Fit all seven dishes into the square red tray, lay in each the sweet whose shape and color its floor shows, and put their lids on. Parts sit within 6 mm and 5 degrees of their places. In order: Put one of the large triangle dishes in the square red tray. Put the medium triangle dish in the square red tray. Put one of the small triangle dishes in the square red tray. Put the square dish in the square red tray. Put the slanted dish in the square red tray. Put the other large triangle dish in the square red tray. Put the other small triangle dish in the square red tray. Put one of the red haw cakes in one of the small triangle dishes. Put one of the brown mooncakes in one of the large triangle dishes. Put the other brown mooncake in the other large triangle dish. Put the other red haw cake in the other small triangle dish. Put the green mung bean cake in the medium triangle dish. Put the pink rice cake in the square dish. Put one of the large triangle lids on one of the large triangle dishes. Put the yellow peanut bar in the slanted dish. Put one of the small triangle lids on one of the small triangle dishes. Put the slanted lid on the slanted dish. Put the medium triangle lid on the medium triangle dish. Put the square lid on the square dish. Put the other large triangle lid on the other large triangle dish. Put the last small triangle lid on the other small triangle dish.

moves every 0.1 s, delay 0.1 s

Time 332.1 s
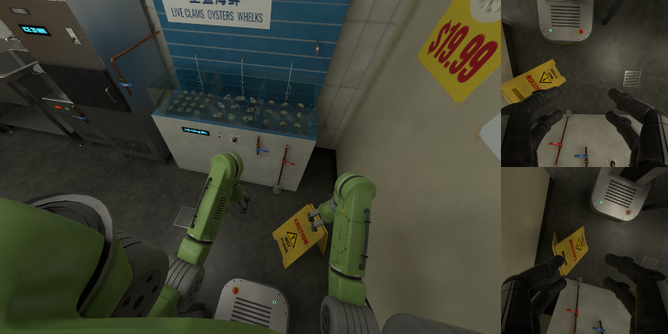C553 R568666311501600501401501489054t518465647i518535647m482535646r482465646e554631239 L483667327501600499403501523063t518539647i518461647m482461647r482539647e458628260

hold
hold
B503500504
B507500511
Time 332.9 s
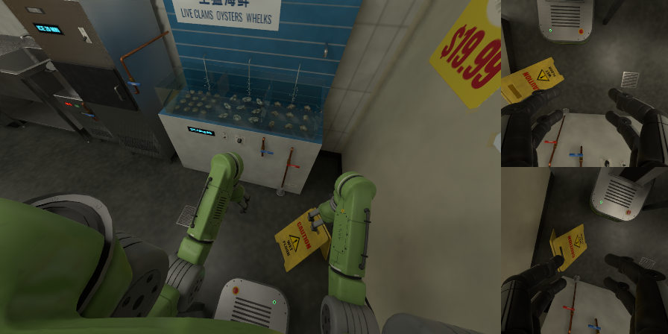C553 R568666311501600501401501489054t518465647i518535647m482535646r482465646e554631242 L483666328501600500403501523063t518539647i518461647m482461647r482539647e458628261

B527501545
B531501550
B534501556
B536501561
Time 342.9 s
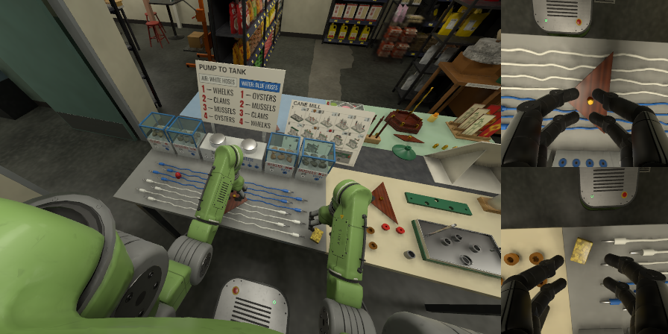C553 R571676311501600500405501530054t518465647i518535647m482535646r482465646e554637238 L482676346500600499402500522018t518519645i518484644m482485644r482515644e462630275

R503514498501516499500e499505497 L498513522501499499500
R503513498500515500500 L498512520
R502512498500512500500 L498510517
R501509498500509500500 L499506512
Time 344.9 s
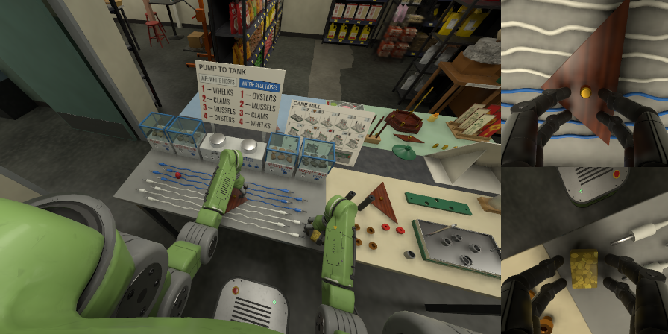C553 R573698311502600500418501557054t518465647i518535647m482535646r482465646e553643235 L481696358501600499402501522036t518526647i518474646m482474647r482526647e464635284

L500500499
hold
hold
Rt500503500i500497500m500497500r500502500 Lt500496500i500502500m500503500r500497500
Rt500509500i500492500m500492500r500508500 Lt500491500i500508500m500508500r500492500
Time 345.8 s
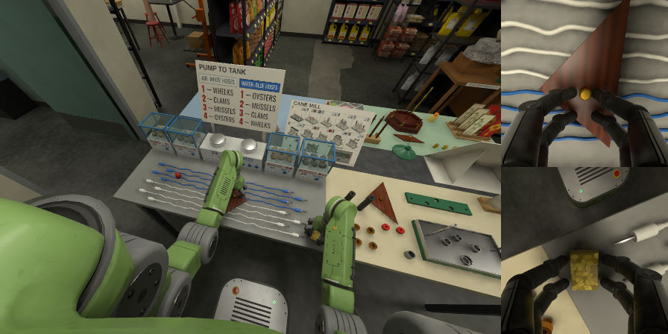C553 R573698311502600500418501557037t518473646i518526646m482526645r482473645e553643235 L481697358501600499402501522015t518515647i518484647m482485647r482515647e464635284

Rt500504499i500493499m500493499r500507499 Lt500492497i500508497m500508497r500491497
Rt500518494i500473490m500474491r500526491 Lt500488494i500516493m500515493r500485493
Rt500528487i500459479m500460480r500540480 Lt500488495i500517493m500515494r500485494
Rm500461480 Lm500509496r500491496
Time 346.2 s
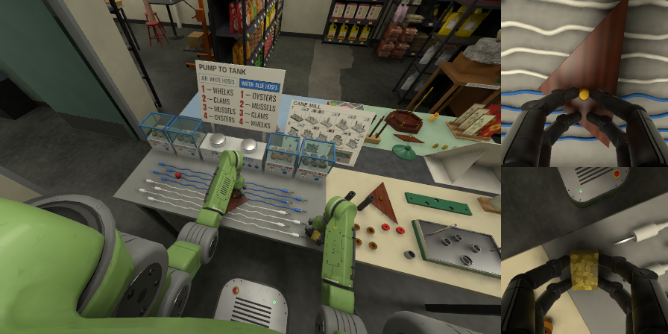C553 R573698311502600500418501557032t518476646i518524646m482524646r482476646e553643235 L481697358501600499402501522011t518512646i518485646m482494643r482506643e464635284

Rt500525489i500464483m500465483r500536483 Lt500490497i500514495m500506498r500494498
Rt500523491i500467485m500467485r500533485 Lt500491497i500513495m500505498r500495498
Rt500522491i500468486m500468486r500532486 Lt500492497i500511496m500503499r500497499
Rt500521492i500469487m500470487r500530487 Lt500495498i500508497m500500501r500501500
R500497499t500520492i500470487 L500497499t500497499i500506498m500498501r500502501
R500494499 L500494499t500498499i500504498m500497501r500503501
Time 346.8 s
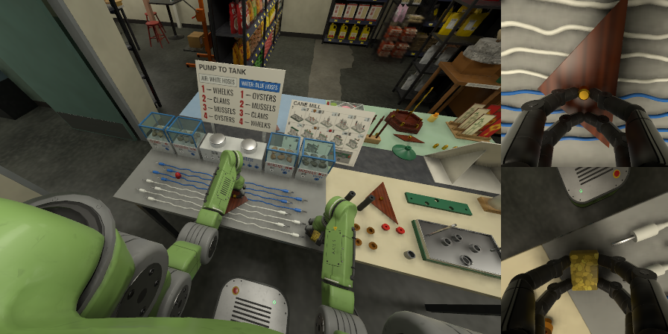C553 R573698311502600500418501557031t518476645i518524645m482524645r482476645e553643235 L481697358501600500402501522012t518512647i518485646m482493644r482507644e464635284

R500490499 L499489499i500503499m500496501r500503501
R499487499 L499485499t500498499i500502499r500504501
R499483500 L500482497t500497499
R498481501 L501480495t500495498i500506498m500501500r500499500
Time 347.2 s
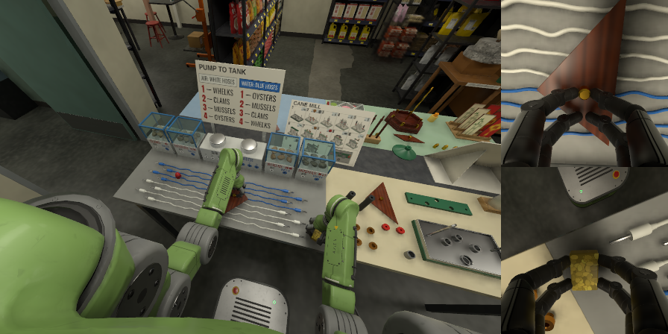C553 R573694311502600500418501557032t518476645i518524645m482524645r482476645e553642235 L481692358501600500402501522013t518514647i518485646m482490645r482510645e464634283

R497479502500499500500 L501478491t500494498i500509497m500504499r500495499
R496478503500497500500 L501477485t500493497i500510496m500506498r500494498
R494476504500492500500 L502475478i500510497
R492473505500488500500 L503473473t500495498i500507498m500501500r500499500
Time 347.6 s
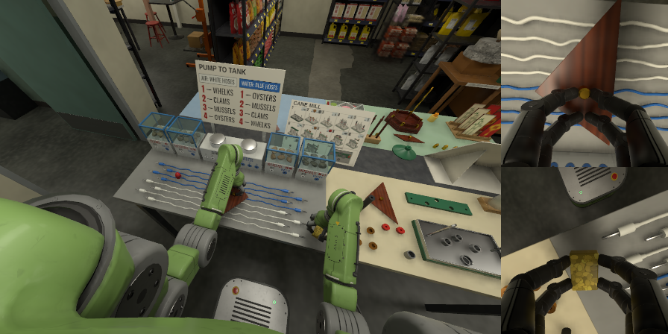C553 R571685312502600501416501554032t518476645i518524645m482524645r482476645e554640237 L482683353501600500402501522012t518513647i518485646m482493644r482507644e463632279

R490470507500485500500 L504472470499501500500t500496499i500505499m500498501r500502501
R489468509500485500500 L504473469t500497499i500504499m500497501r500503501
R489469509500486500500e501478511 L504475472499501500500i500504499m500497501r500503501e498495490
R490473508500488500500 L504478476t500498499i500503499m500497501r500503501
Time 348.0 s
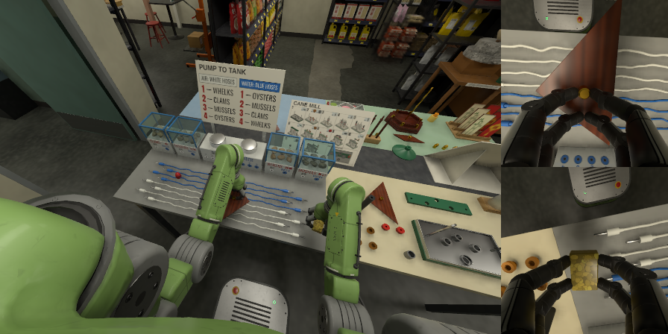C553 R567672315502600501407501535032t518476645i518524645m482524645r482476645e554633242 L483672342501600500403501523013t518513647i518485647m482491645r482509645e462630271

R493480505500491500500 L503484482m500497501r500503501
R496487503500494500500 L502491487i500502499
R498493501 L501495494
L500498497i500504499
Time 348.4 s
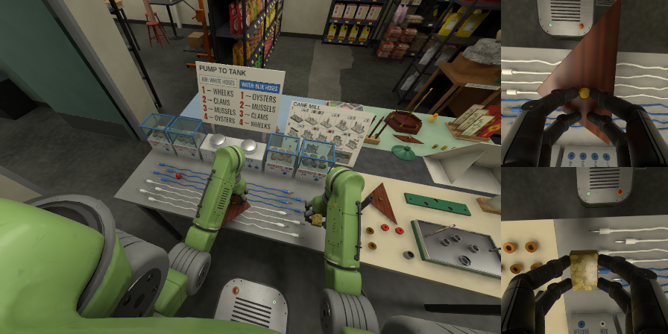C553 R564666318502600502403501524032t518476645i518524645m482524645r482476645e554629244 L485667335501600500403501523013t518513647i518484647m482488646r482512646e461629267

Lt500496499i500506498m500502499r500498499
Li500507498m500503499r500497499
hold
Li500505498 B498502497
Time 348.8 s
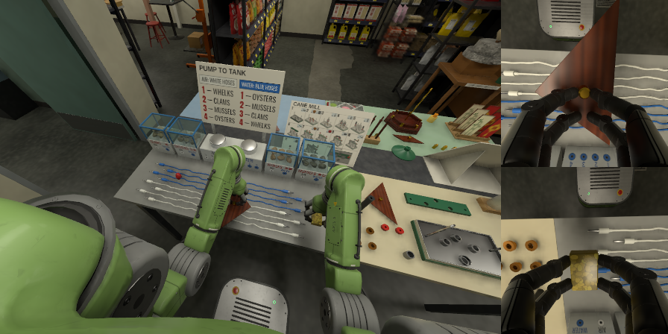C553 R564666318502600501403501524032t518476645i518524645m482524645r482476645e554629244 L484667335501600499403501523012t518513647i518485647m482490645r482510645e461629267

Lm500499500r500501500 B495506491
Lt500497499i500503499r500502501 B491511484
Lm500498501 B487515478
Lt500498499i500502499m500498501r500502501 B483519472
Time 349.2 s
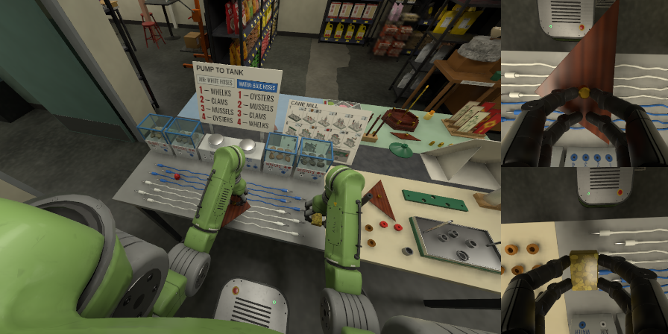C553 R564666317502600501403501524032t518476645i518524645m482524645r482476645e552629242 L484667334501600499403501523013t518513647i518485647m482490645r482510645e459629266

B480524466
B476529460
Lm500499500r500501500 B473532455
L498499500 B470536449
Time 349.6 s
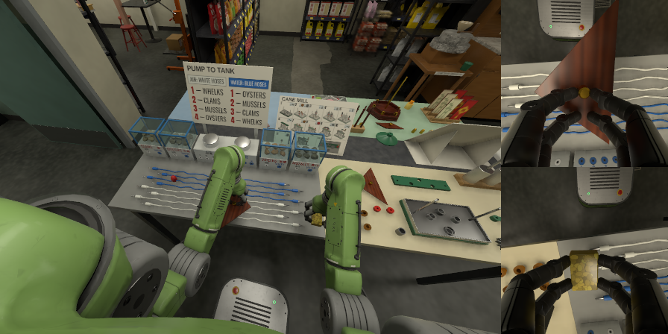C553 R564666317502600501403501524031t518476645i518524645m482524645r482476645e552630241 L484667335501600499403501523013t518513647i518484647m482488646r482512646e459629266

Re500495500 Le499494498 B468540443
Lt500497499i500504499m500501500r500499500 B466547436
L488499492501500499500i500506498m500502499r500498499 B463548434
Lt500496498m500503499r500497499 B460550432
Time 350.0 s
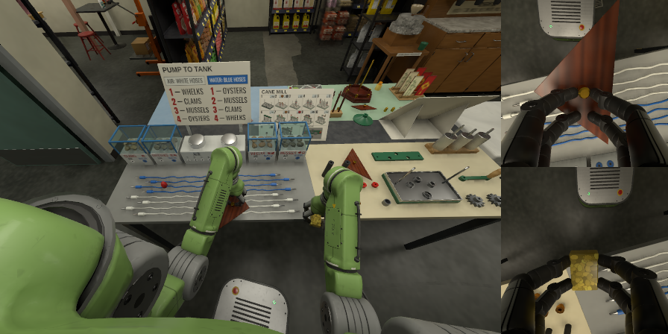C553 R558667314501600501403500524031t518476645i518524645m482524645r482476645e542628233 L479667331500600499403500523013t518513647i518484647m482488646r482512646e449628258

Li500505499 B458552428
Lt500497499i500504499m500501500r500499500 B458554425
Re503502509 Lt500497499i500505498e504494509 B457555422
Li500506498 B456557419
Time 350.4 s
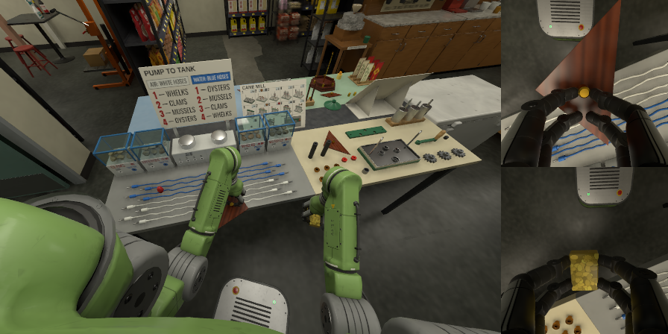C553 R560666316502600502403501524031t518476645i518524645m482524645r482476645e547629237 L481667333501600500403501523013t518513647i518485647m482490645r482510645e454628263

Li500504499 B455559418
Li500503499m500499500r500501500 B454561417
Lt500497499m500498500 B453561416
Rt501519493i500471488 Lt500498499i500503499r500502500 B453561415
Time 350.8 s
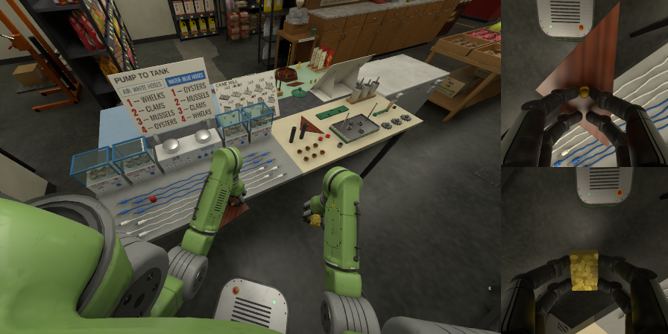C552 R564666318502600502403502524031t518476645i518524645m482524645r482476645e552629242 L484667336502600500403502523013t518513647i518485647m482490645r482510645e459628268

B454560416
Lt500497499i500505498m500501500r500499500 B455560417
Lt500494498i500508497m500504499r500496499 B454560419
Lt500493497i500510496m500506498r500494498 B452560420
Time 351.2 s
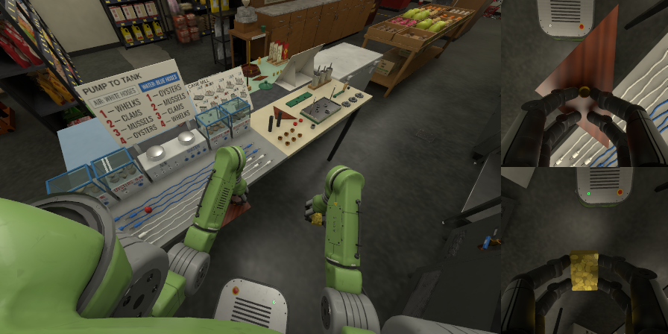C552 R567666319502600502403502524031t519476645i518524645m482524645r482476645e555630243 L487668337502600500403502523013t518513647i518485646m482489645r482511645e463628269

Li500509497 B456556423
Lt500495499i500507498m500501500r500499500 B459553426
Rt500519493m500471488r500529488 Lt500497499i500505499m500498501r500502501 B462550429
Li500504499r500503501 B464547433
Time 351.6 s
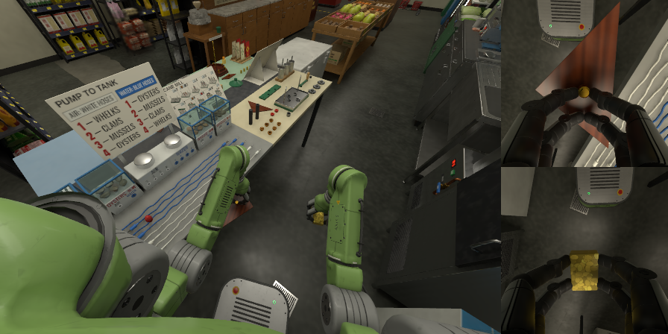C552 R568667321502600502403501524031t519476645i518524645m482524645r482476645e557630246 L488668338501600500403501523012t518513647i518485646m482492644r482507644e464628272

Lt500497499m500497501r500503501 B465544437
Lt500498499i500503499m500497501r500503501 B466542441
B470538446
Lm500498501r500502501 B473534451
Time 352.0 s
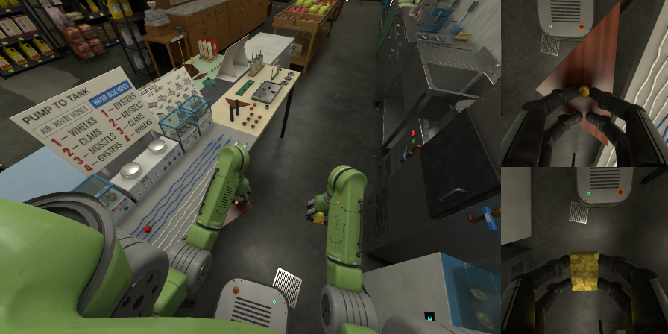C553 R566667319502600501403501524031t519476645i518524645m482524645r482476645e554629242 L486668336501600500403501523013t518513647i518485647m482490645r482510645e461628267

Li500502499 B475530457
B478526463
Lt500498499m500499500r500501500 B481522469
B485517475
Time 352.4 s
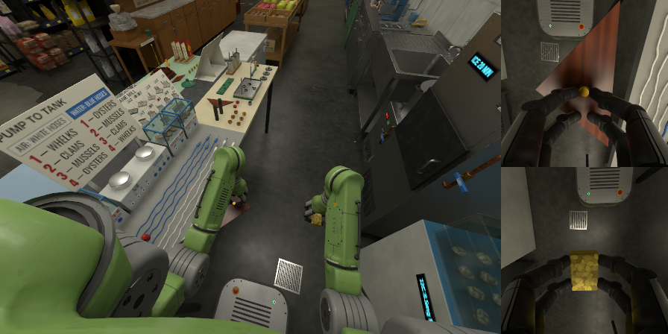C552 R565666318502600502403502524031t519476645i518524645m482524645r482476645e554629243 L485668335501600500403501523013t518513647i518484647m482488646r482512646e461628267

B489513482
Li500503499m500501499r500499499 B493508488
Lt500501501i500501501m500499501r500501501
Li500501501m500499501r500501501
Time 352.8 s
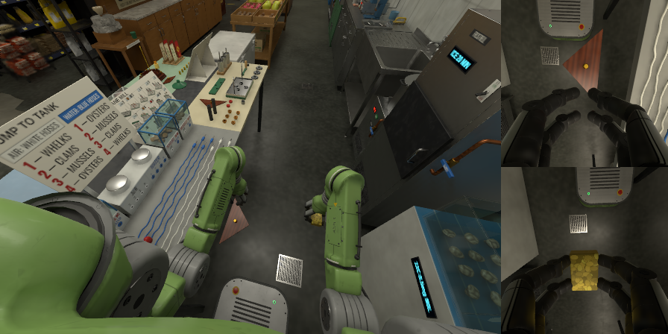C553 R565667318502600502403501524031t519476645i518524645m482524645r482476645e555629243 L485668335501600500403501523009t518511646i518487646m482488646r482512646e461628267

hold
Lt500501500
hold
hold
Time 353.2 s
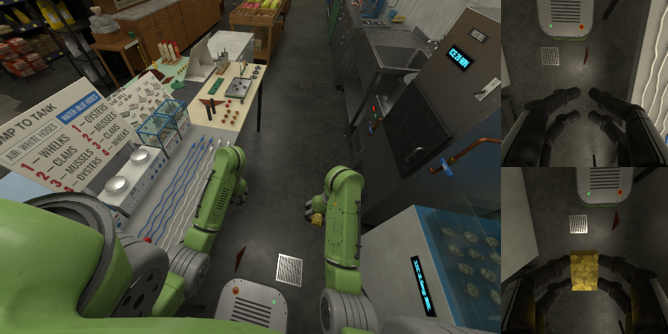C553 R564667318502600501403501524031t519476645i518524645m482524645r482476645e554629243 L484668335501600500403501523010t518513647i518487647m482487647r482513647e460628266

hold
hold
hold
hold
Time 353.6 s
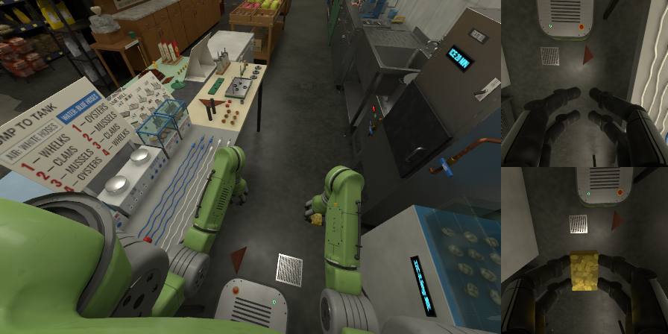C553 R564667318502600501403501524031t519476645i518524645m482524645r482476645e554629243 L484668335501600500403501523010t518513647i518487647m482487647r482513647e461628266

hold
B499498500
B495489499
B489475498
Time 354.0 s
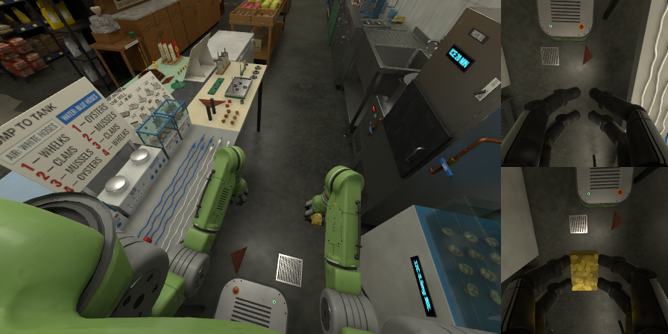C553 R564667317502600501403502524031t519476645i518524645m482524645r482476645e555629242 L485668335501600500403501523010t518513647i518487647m482487647r482513647e462628265

B484463498
B483459498
B486465498
B491479498
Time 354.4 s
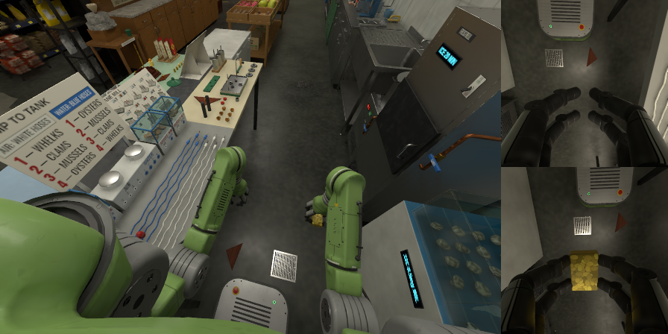C553 R565667317502600502403501524031t519476645i518524645m482524645r482476645e556629242 L485667335501600500403501523010t518513647i518487647m482487647r482513647e462628265

hold
hold
hold
hold
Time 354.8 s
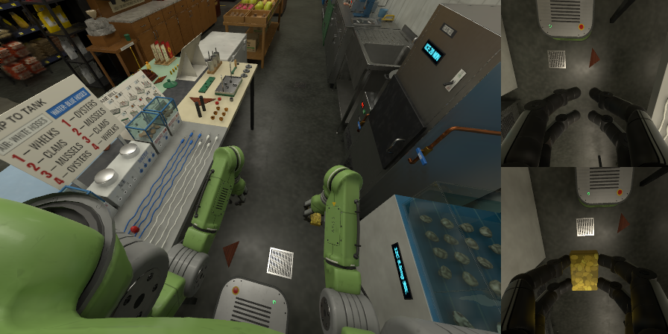C553 R563667318502600502403501524031t519476645i518524645m482524645r482476645e553629244 L483668336501600500403501523010t518513647i518487647m482487647r482513647e459628267

hold
hold
hold
hold
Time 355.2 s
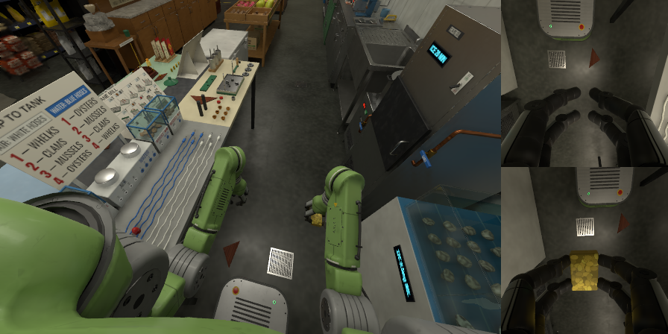C553 R564667317502600502403501524031t519476645i518524645m482524645r482476645e554629243 L485668335501600500403501523010t518513647i518487647m482487647r482513647e460628266

hold
hold
hold
R500501498t500518494i501471488m501471487r501529487 L500501498
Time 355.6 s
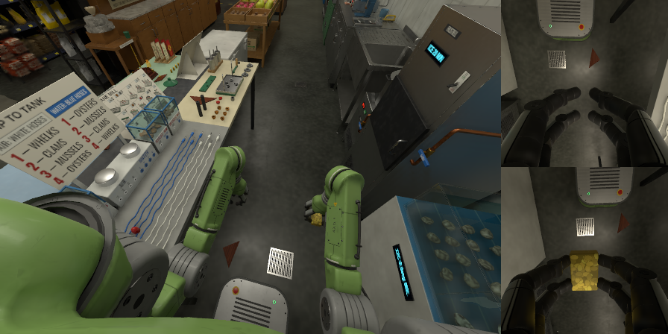C553 R564667318502600501403501524031t519476645i518524645m482524645r482476645e554629243 L485668335501600500403501523010t518513647i518487647m482487647r482513647e461628266

R501504497e500505500 L501503497e500505500
R501508498e500509500 L501507498e500509500
R500511499e500512501 L500511499e500512501
R499514500i501472489m501472488r501529488e500515501 L500515500e500515501
